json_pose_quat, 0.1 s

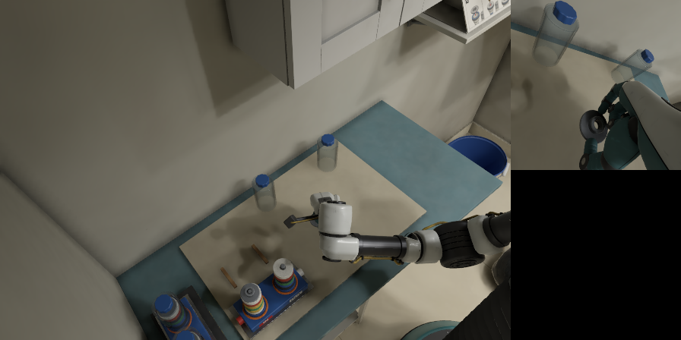R 489 -397 971, 0 0 -100, 1 -100 0, 25, tips 17 19 107, 16 73 108, 6 44 65, -10 41 58, -22 41 52. Base. Camera 602 147 1965, 4 -60 -80, -99 9 -12
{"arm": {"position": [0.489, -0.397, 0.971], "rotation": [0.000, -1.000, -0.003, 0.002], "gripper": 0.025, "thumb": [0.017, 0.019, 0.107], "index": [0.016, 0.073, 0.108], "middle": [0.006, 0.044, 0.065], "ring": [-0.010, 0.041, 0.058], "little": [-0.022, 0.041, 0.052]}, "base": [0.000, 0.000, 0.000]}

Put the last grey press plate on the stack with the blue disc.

{"arm": {"position": [0.521, -0.360, 0.991], "rotation": [0.001, -1.000, -0.003, 0.001], "gripper": 0.010, "thumb": [0.017, 0.023, 0.106], "index": [0.017, 0.069, 0.107], "middle": [0.006, 0.045, 0.065], "ring": [-0.010, 0.042, 0.058], "little": [-0.021, 0.041, 0.052]}}
